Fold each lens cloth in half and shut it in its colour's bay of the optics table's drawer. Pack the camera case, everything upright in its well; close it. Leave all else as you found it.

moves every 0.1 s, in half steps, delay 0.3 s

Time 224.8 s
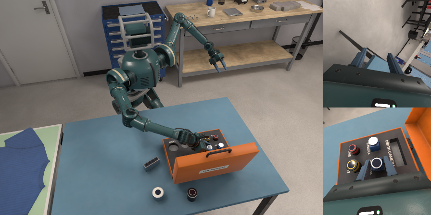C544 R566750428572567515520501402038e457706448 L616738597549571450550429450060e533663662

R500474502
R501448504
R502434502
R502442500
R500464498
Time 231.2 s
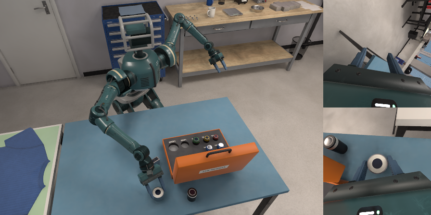C544 R493756366535574443415501448055e417696443 L616738597549571450550429450060e532663662

R500500500500500500492
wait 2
R500482500
R502460502
R501436504
R499426508
R497430520500494500500
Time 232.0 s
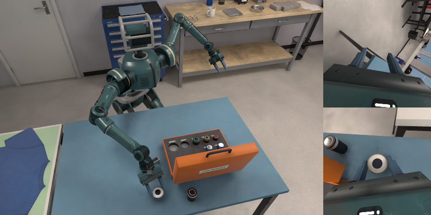C544 R493755366535575443415500448055e417696443 L616738597549571450550429450060e532663662

R496442536500488500500
R492458559500484500500
R487468575500478500500
R488474581500476500500e436500519
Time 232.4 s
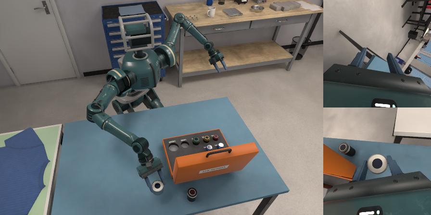C544 R493739370537575444416500445055e411691445 L616738597549571450550429450060e532663662

R494478582500474500500e446502519
R506484582500476500500e461504516
R519488580502476500500e476504510
R533496579502476500500e491500503
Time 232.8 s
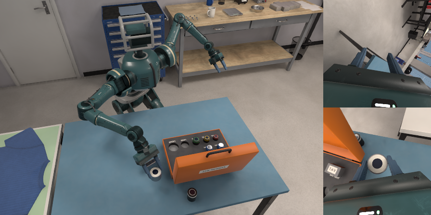C544 R491732385545574450426500433055e398691449 L616738597549571450550429450060e533663662

R545500579500476500500e504496499
R550502578500476500500e513492496
R550500576500476500500
R550498574500476498500
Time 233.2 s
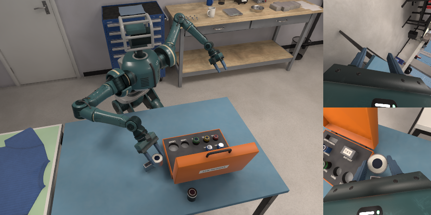C544 R496730402553574459439500421055e396691450 L616738597550571450550429450060e533663662

R550496574502478500500
R548494575502478500500
R545498571500478500500
R531518556500482500500e521492495
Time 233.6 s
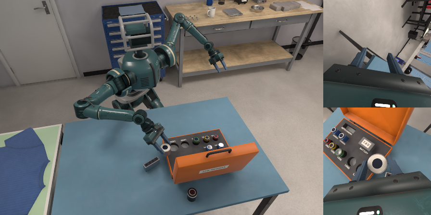C544 R506730418559574469453500412055e401689449 L616738597549571450550429450060e532663662

R520536540500486500500e515498494
R508540522
R503538509
R500532502
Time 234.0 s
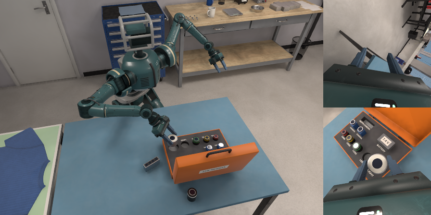C544 R515732432563575478466500406055e405687447 L616738597549571450550429450060e533663662

R500524502
R500520502
R502514502
R502512500
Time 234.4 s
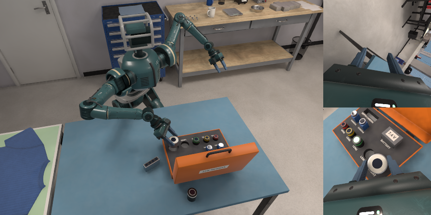C544 R515740434563575479468500405055e406690446 L616738597549571450550429450060e533663662

R500510498
hold
R500500500
hold
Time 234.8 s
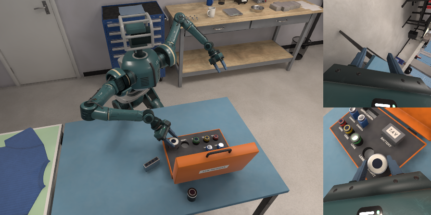C544 R516743434563575479468500405055e407691446 L616738597549571450550429450060e533663662

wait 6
R500500498
R500502498
R500506498
R500508498
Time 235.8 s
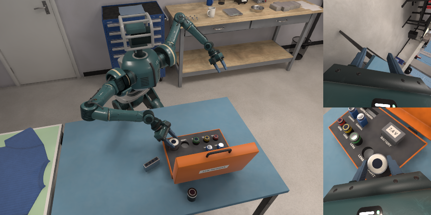C544 R516743434563575479468500405055e407691446 L616738597549571450550429450060e533663662

R500510500
R500512502
R500512502
R500512500
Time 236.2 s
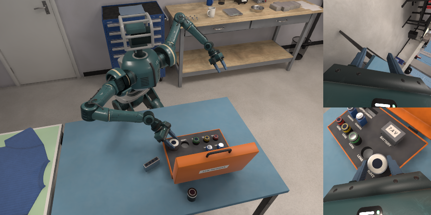C544 R516745433563575479468500405055e407691446 L616738597549571450550429450060e533663662

R500510500
R500510500
R500510500
R500510500
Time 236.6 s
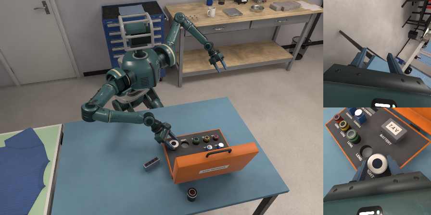C544 R516748433563575479468500405055e407692446 L616738597549571450550429450060e533663662

hold
hold
hold
hold
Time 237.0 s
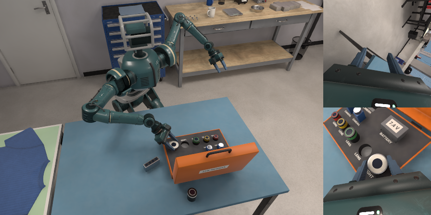C544 R516750434563575479468500405055e408693445 L616738597549571450550429450060e533663662

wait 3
R500500500
R500500500500500498514
R500500500500500500513
R500500500500500500500
hold
hold
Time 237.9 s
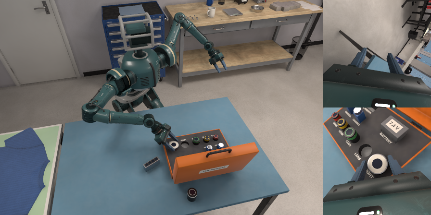C544 R516749433564574479468501405064e408693445 L616738597549571450550429450060e533663662

hold
R498480500
R498458500e495480505
R500448500
R500452502
